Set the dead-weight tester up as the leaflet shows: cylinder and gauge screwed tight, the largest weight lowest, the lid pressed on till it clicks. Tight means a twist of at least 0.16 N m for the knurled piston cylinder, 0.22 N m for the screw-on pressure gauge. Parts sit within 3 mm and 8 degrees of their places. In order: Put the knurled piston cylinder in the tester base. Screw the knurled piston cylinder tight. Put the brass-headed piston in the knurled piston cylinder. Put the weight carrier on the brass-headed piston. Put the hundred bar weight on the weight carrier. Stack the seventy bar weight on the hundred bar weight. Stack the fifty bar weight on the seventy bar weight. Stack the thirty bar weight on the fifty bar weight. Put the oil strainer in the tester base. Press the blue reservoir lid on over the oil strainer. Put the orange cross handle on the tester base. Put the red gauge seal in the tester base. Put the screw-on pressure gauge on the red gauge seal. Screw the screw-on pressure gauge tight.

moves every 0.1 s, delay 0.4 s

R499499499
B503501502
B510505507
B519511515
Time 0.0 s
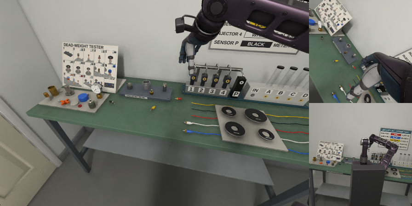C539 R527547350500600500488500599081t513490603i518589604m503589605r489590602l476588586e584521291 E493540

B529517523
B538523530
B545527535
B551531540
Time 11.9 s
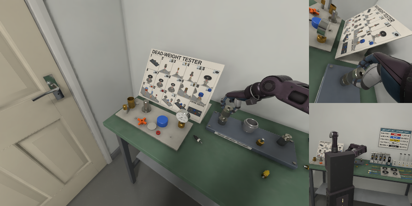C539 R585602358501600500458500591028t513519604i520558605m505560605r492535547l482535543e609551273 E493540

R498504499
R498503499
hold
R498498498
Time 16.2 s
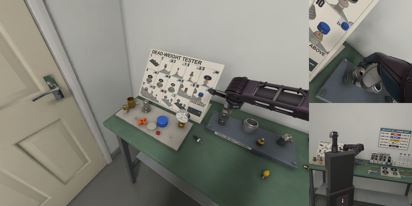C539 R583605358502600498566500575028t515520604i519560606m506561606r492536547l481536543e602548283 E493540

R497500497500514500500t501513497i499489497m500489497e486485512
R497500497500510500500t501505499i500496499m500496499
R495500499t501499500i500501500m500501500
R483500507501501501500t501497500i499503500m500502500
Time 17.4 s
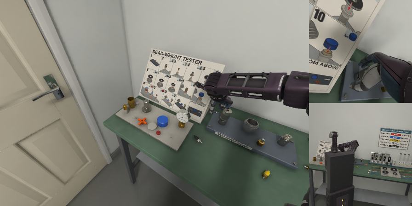C539 R573605361501600499587500549058t514506605i519576606m506577606r492535548l482534545e589538296 E493540

R503498496500498500500l501500501
R511497492500495500500
R517497487500492500500
R519498485500491500500
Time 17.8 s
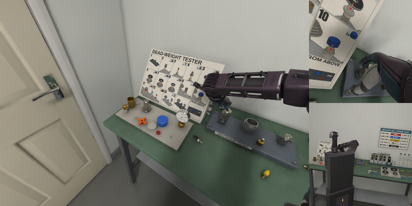C539 R571605360500600499587500549066t513500604i520579605m506579606r492534554l482533549e587537296 E493540

R519499482500491500500
R516498478500492500500m497496499
R510499477500492500500m496493499
R504499477500492500500i499496501m497493500
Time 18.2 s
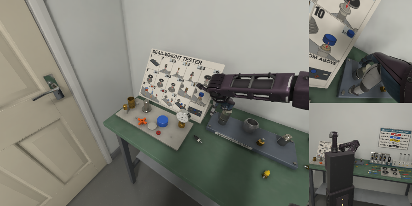C539 R575605358500600500584500554066t513500604i520579605m508579606r492534555l482533550e592538292 E493540

R498499480500491500500i498492502
R492499484500491500500i498489503m500500501
R486500490500490499500i499486503m501502500
R481500496500490500500i501485503e499497500
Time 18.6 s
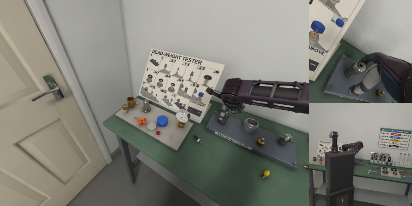C539 R581605352500600500577500564070t513500604i522585604m506580605r492534555l482533550e600540283 E493540

R479500504500489500500i503486502e497497504
R480500511500489500500e496501507
R485501515499489500500i504498500e497506507
R490502518500489501500i503505499e498505505
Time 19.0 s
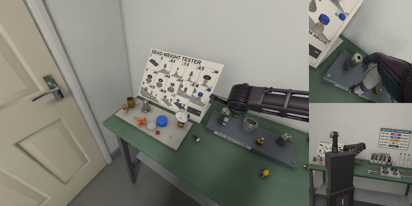C539 R580605346500600500570500572068t513500604i515585604m504577605r492534555l482533550e604542278 E493540

R496503521500488501500i502507499m506511501e499507504
R505504520499489500500m506518501e502509500
R515505514498490500500i500503500m504521501e507512493
R520503505499490501500m502516499e512514485
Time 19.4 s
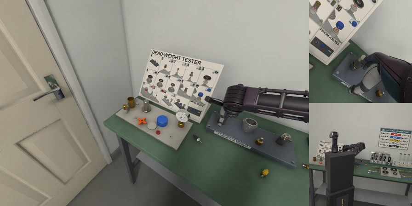C539 R575605348501600500561499579057t513500604i518571606m500569605r492534555l482533550e604542281 E493540

R521500497500490501500e514515481
R520498492501491500500m500503499e514516479
R518499489500491500500m497494500
R517500486500491500500m497492501
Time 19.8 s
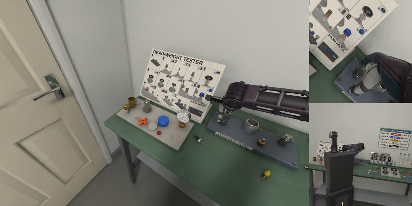C539 R576605353501600499549500587066t513500604i520578605m508579605r492534555l482533550e605545279 E493540

R513500483500491500500m497493501
R506500482500491500500i497491501
R498499483500491500500i498487502
R490499486500491500500i500485503m500499500
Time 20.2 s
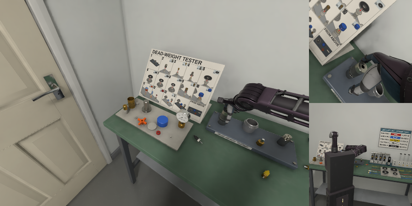C539 R583605352500600500537500593072t513500604i522583605m508586604r492534555l482533550e610550272 E493540

R483499491500490500500i501485503
R478499496500489500500i503488502
R476500502500489500500
R479501508499489500500i503500500m502501500
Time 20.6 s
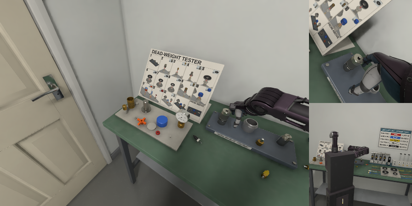C539 R587606346500600500527500596070t513500604i516586603m505579605r492534555l482533550e612554264 E493540

R481502513499488500500i503505499m506505500
R486503518499488500500i502507499m507512500
R496505521499489500500i501507499m506520500
R509506519498490501500i500504500m504520500
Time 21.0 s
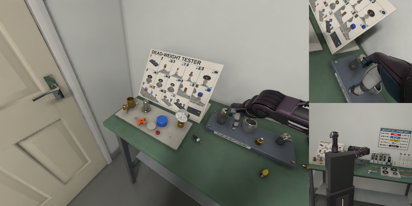C539 R582605344501600501516499599060t513500604i518570606m500574605r492534555l482533550e613555264 E493540

R517503513499490501500m502513499
R520500506500490500500m500505500
R520499502500491500500m497496501
R522499499500491500500m497493501
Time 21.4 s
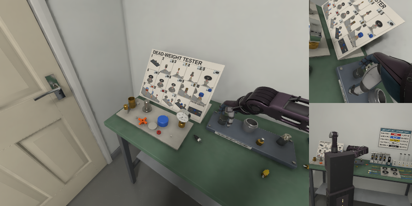C539 R579605349501600501502499600063t513500604i520577605m507575605r492534555l482533550e613553268 E493540

R521499495500491500500m498493500
R518500490500491500500i498495501
R514499488500493500500i498491501
R513499490i499488502
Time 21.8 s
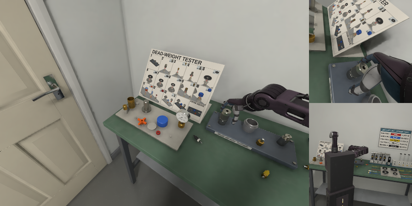C539 R585606352500600500489500599071t513500604i521581605m508586605r492534555l482533550e612553267 E493540

R506499500i500487502
R496500514i500491501
R482500523t500503500i501498500m500498500
R469501522t500511500i501498500m500494500r500500499l500500499e488487526
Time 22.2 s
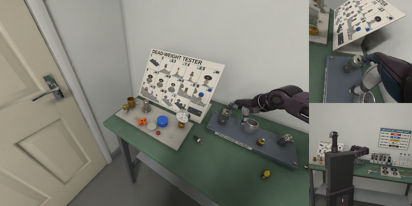C539 R593606350500600500478500597070t513500604i519586604m506579605r492534555l482533550e613555263 E493540

R469500513t500504501i501500500m500498501r499500500l500499500e491491519
R481498505t500511500i500495500m500494500r500500499l500500499
Rt500498500i500501500m500499500r500500501l500500501
hold
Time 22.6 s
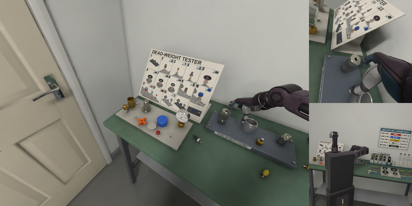C539 R592606354500600500477500597063t513501604i519573606m506578605r492534555l482533550e612554268 E493540

hold
R499500500t500505500i500495500m500494501
R498500500500501499500t500504500i500496500m500495501
Rm500495500
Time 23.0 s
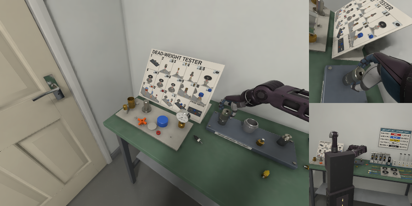C539 R585606358500600500477500597049t513510605i520571606m506573605r492534555l482533549e609551273 E493540

R499500499500502500500t500503500i500496500m500494500
R500500499500503500500t500503500i500496500
R499500499500506500500t500504500i500495500m500494500
R499499499500516500500t500504500i500495500m500494500
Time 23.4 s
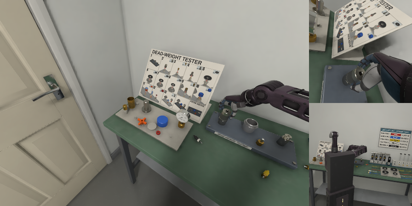C539 R585606358500600500477500597048t513509605i520570606m506569606r492534556l482533550e609551273 E493540

R498499499500528500500t500504500i500494500m500494500
R499499500501535500500t500505500i500494500m500499500
R499499500501537499500t500505500i500494500
R499499499500538500500t500502500i500498500m500497499e490491516
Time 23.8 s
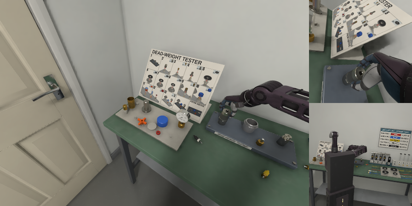C539 R585606358501600500481500598039t513512605i520565606m506563606r492534556l482533550e609551273 E493540

R498499499500538500500t502512497i499494498m499491497r500500498l500500499
R499499499500538500500t503521494i498490497m499487495l500500498
R499500499500535499500i498489497m499487495r500500497l501500498
R499499499500523499500t502523493i498488497m500486495l501500498
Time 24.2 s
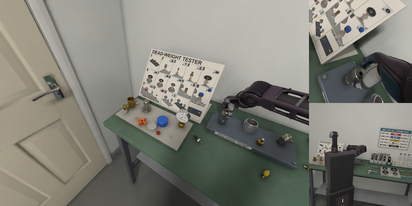C539 R585606358500600500522500597032t512516605i520560606m506561606r492534556l482533550e608551275 E493540

R498499499500510500500t501519494i499490497m500488496r500500498l501500498
R499499499t501519495r500500498l500500498
Rr500500498l500500498
hold
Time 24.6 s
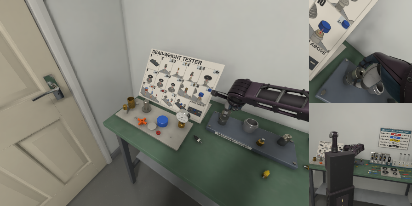C539 R584606358500600500566500575028t513518604i520559605m505560605r492534554l482533548e603547282 E493540

Rt501510498i499495499m500494498
Rt500501500i500501500m500500501r500500501l500500501
R498499499500498500500t500498500i500502500m500502500
R498499499500496500500t500496500i500504500m500504500
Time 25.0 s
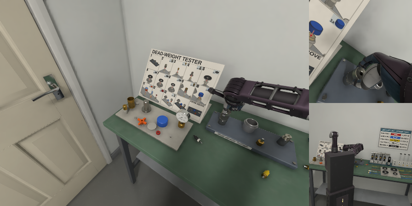C539 R584606358500600499573500569029t512518604i520558605m506560605r492534551l482533546e601547284 E493540

R498499499500485500500t500492500i500508500m500508499r500500501l500500501
R499499499500469500500t500494500i500508500m500507499r500500502l500500501
R500499499500456500500t500497500i500505500m500504500l500500501e518506473
R500499498501450500500r500500502l500500501
R499499499501449500500l500500501
R499499499500450500500m500499500r500500502l500500501
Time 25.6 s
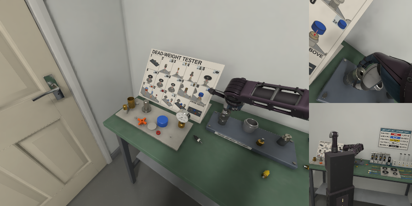C539 R584606358500600499567501574038t512513604i520563605m506565606r492534552l482533547e603547283 E493540

R499499500500451500500l500500501
R499499500500451501500l500500501
R500499500500451501500l500500501
R500499500501450501500
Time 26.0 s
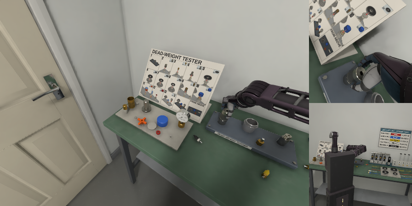C539 R584606358501600499511501599046t512510604i520568605m506569605r492534554l482533548e608550274 E493540

R498499500501449501500
R498500500501449501500
R497499500501456501500
R498499500501473500500e481502525
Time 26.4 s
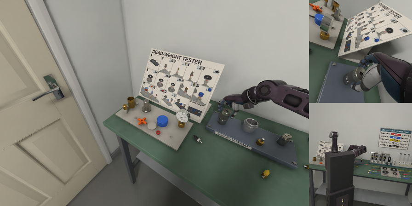C539 R585606358501600499449502586045t512510604i520568605m506568605r492534556l482533549e608552275 E493540

R498499499
hold
hold
hold
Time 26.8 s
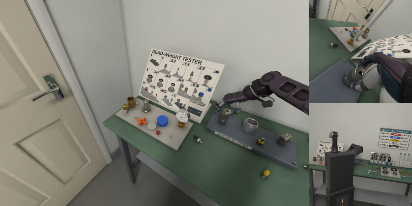C539 R585606358500600500407500537045t512510604i520568605m506568605r492534556l482533550e600555287 E493540

hold
Rt500510500i500490500m500490500
R500499499499501500500t500504500i499498500m500498500
R500499498t501514498i499494499m500494498r500500498l501500499
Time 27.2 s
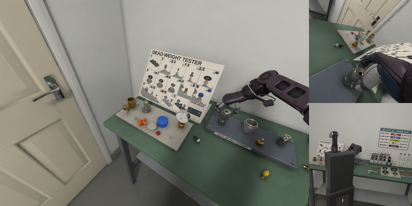C539 R585607358500600501404500528045t512510604i520568605m506568605r492534556l482533550e598556289 E493540

R499499498500502500500t502522494i499491498m499492497r500500497l501500498
R498498499500503500500t503528491i499487497m499488496
R497498500500506500500r500500497l500500498
R497498500500519500500t503528491i499487497m500487496l500500498
R498498499501533499500r500500498
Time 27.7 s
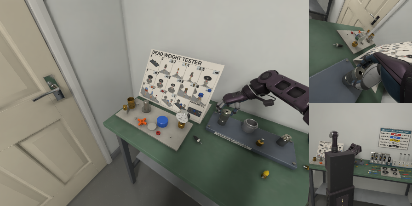C539 R585607358500600500404500529035t512516604i520563605m506563605r492534555l482533549e598556290 E493540

R498498499501541499500t503528490r500500498l500501498
R498498499501544500500t504529490r500500498e518492470
R498498500501544501500
R498498499501544501500i497488497r499501498l500501498
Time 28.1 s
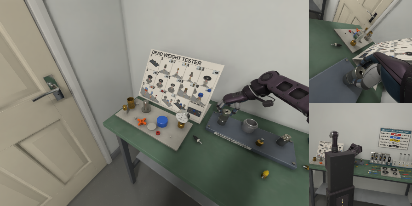C539 R585607358500600499408501539028t512519604i520560605m505560604r492534552l482533547e600555287 E493540

R498499499500543500500
R498499500500544500500
R498499500500544500500
R498499500500545500500t506528490m500487496r500501499
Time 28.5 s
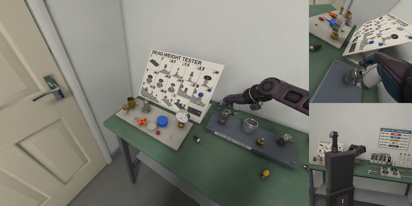C539 R585607358501600500444501583028t511519604i521559605m505560604r492533550l482534545e608552276 E493540

R499499500500544500500
R498499500500544499500
R498499500500545499500
R498499500500542499500e481492527
